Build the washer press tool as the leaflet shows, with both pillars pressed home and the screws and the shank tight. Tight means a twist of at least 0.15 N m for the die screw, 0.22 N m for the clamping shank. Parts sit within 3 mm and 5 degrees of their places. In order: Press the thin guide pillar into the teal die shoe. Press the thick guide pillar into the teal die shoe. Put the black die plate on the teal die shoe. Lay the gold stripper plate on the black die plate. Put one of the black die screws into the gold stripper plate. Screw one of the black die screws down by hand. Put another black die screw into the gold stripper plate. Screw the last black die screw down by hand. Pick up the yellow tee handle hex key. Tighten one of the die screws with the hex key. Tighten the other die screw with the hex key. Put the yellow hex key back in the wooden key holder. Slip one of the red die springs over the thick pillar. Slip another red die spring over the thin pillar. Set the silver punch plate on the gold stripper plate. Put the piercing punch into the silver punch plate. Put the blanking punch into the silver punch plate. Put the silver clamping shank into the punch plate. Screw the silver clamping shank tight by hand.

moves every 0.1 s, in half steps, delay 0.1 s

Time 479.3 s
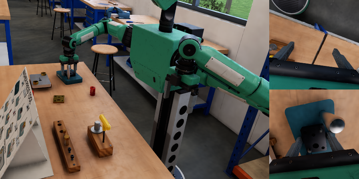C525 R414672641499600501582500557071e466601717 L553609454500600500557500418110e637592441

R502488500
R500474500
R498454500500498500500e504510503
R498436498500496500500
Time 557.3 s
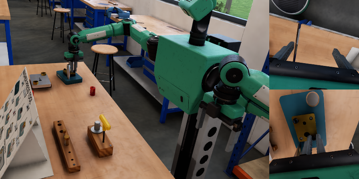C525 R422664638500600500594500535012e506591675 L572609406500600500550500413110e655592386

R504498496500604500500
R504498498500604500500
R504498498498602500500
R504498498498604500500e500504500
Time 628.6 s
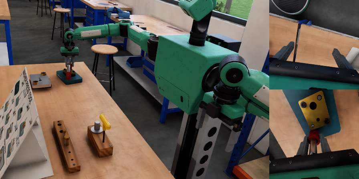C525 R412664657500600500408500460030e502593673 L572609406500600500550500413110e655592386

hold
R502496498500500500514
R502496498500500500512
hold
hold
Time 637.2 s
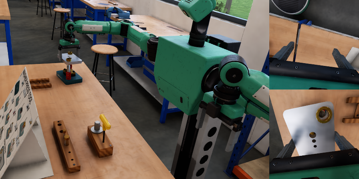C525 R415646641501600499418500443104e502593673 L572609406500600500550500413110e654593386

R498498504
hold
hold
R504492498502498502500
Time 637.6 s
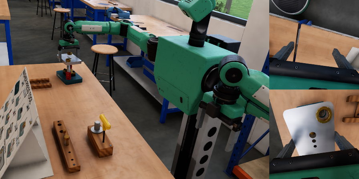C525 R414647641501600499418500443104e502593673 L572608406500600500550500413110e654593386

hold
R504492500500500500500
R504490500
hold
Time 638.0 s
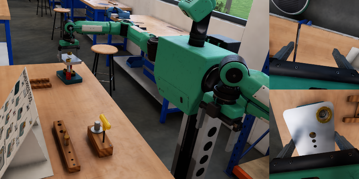C525 R414647641500600500418500442104e502593673 L572609406500600500550500413110e654593386

R504494496
R504500496
R502506496
R502510498
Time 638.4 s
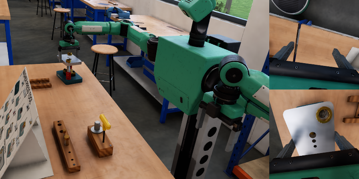C525 R414649641500600500418500442104e502593673 L572609406500600500550500413110e654593386

R500518498
R500526500
R500528500
R502528500
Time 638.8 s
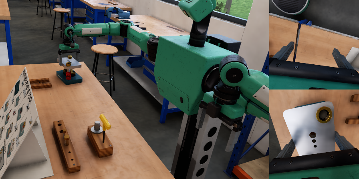C525 R415655641501600500418500443104e502593673 L572609406500600500550500413110e654593386

R502520500
R502508500
R500500500
hold
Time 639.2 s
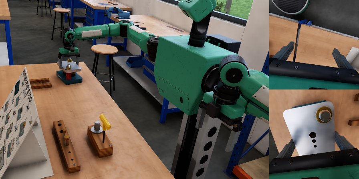C525 R415660641500600500418500443104e501593673 L572609406500600500550500413110e654593386

hold
hold
R500500500500500502514
hold
R502500500
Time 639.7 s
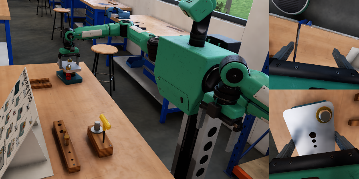C525 R414660641500600500418500443110e501593673 L572609406500600500550500413110e654593386

hold
R504490500
R504478500
R502462498
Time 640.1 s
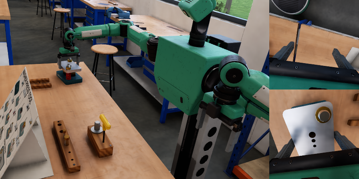C525 R414658641500600500418500443110e502593673 L572609406500600500550500413110e654593386

R500446496
R505440486
R508442470
R514456445500500500460
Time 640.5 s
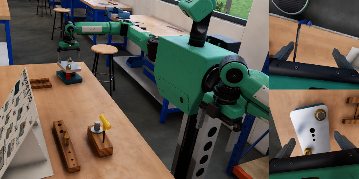C525 R415645636499600500418499443110e502593673 L572609406500600500550500413110e654593386

R518474417500500498460
R521488399500500498460
R524496389500500500460
R524500385500500500460
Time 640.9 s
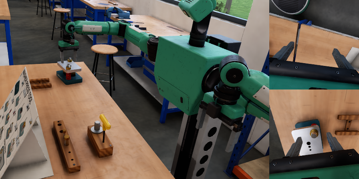C525 R419643617500600500418500443070e496594670 L572609406500600500550500413110e654593386

R522502385500502500460e450506468
R522504387498502500469e446506464
R524506387e445506460 Le500498500
R524506389e441508454
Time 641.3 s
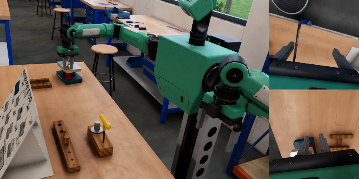C525 R425644588500600500418500443029e484596662 L572609406500600500550500413110e655592386

R520502387e438506447
R522504387
R522502387500502500500
R522504389
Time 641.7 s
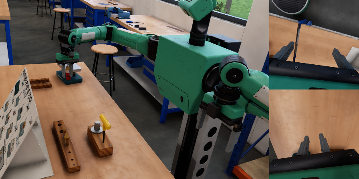C525 R428645566500600500417500444029e470598649 L572609406500600500550500413110e655592386

R518504389
R518504387e440506414
R520502383e444502410
R524500385
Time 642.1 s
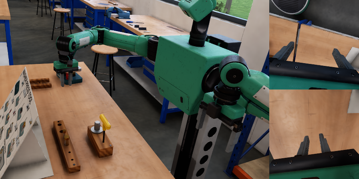C525 R433646537500600500417500444029e457599630 L572609406500600500550500414110e654593386

R530500390
R530500392498502500500
R526500392
R526502390
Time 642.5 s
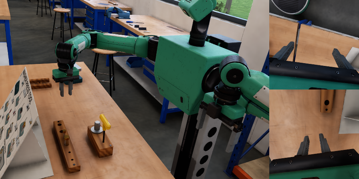C525 R439647513501600500417501445029e449601608 L573609406500600500550500413110e655592386

R526502388500500502500
R524502387e486496389
R522506389
R519512395498502500500
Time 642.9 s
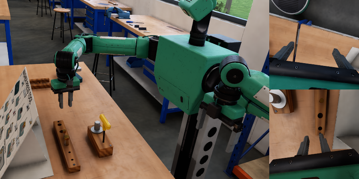C525 R444648488500600501416500445029e446601583 L573609405500600500550500413110e655592386

R519516405
R515520427
R509528455
R506532478
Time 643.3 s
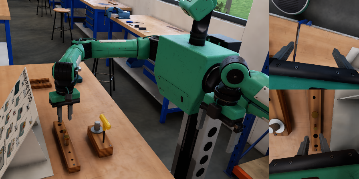C525 R447653473500600501416501446029e447603567 L573609405500600500550500413110e655592386

R502526494
R500516502
hold
hold
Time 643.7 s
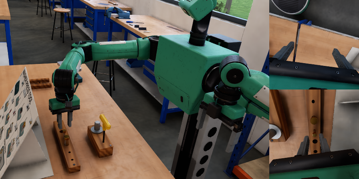C525 R447657472500600500416500446029e448605566 L573609406500600500550500413110e655592386

hold
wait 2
R498500506
hold
hold
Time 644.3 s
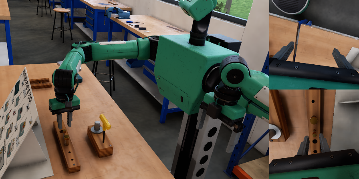C525 R447657473500600500416500446029e448605566 L573609405500600500550500413110e655592386

hold
R502506502
R502512502
R500522502
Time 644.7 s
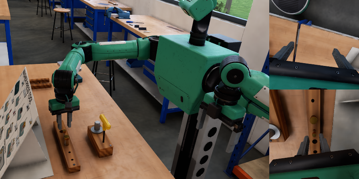C525 R447660473500600500416500446029e448606566 L573609405500600500550500413110e655592386

R500526502
R502522504
R502516502
hold
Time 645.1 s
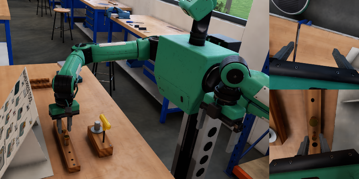C525 R447664473500600500416500446029e448609566 L573609405500600500550500413110e655592386

hold
R500498504500500500471
hold
hold
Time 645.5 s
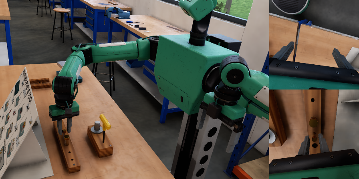C525 R447664473500600500416500446012e448609566 L573609405500600500550500413110e655592386

hold
R502494502
R500480502
R500464502
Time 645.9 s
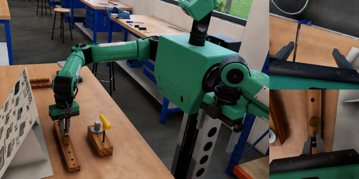C525 R447663473500600500416500446012e448608566 L573609405500600500550500413110e655592386

R502460504
R502464504
R502476502
hold
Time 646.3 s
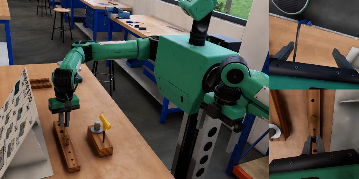C525 R447656473500600500416500446012e448605566 L573609405500600500550500413110e655592386

hold
hold
R497494512
R494488524
R493484548
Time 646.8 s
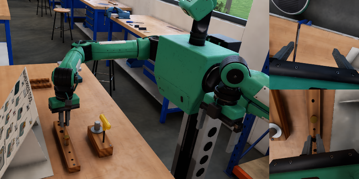C525 R446655475500600500416500446012e447604568 L573609405500600500550500413110e655592386

R491482574
R485480595
R482480607
R482476613
